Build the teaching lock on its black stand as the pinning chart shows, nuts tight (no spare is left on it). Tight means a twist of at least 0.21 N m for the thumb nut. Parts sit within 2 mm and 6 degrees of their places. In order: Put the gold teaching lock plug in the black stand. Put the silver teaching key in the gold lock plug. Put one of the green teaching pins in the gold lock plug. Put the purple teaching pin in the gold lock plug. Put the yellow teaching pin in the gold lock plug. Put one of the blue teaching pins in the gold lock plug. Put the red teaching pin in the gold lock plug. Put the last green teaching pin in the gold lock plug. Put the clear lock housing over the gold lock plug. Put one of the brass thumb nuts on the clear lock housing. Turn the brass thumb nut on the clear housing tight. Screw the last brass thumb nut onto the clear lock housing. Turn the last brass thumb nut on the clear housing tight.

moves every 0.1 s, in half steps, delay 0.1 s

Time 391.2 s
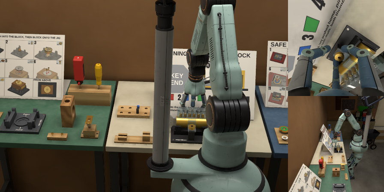C532 R555769663500600507495507400038t500476647i521512646m472515648e562632615

R511500509
R510500507m514497496
R507500510
R499500512m509501497
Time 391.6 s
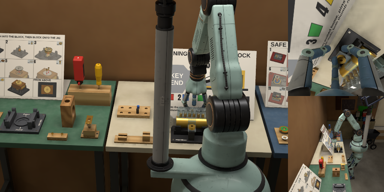C532 R556769665500600507495507400032t500476647i521513646m479508647e563632616

R484500509m505503498
R472500504m499503501
R468500500m493503502
R470500498m492502503
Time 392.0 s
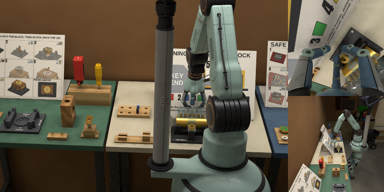C532 R554769666500600507495507400028t500476647i521513646m487510644e562633617

R480500493m494502502
R487500489
R497500488
R503500488m499500500
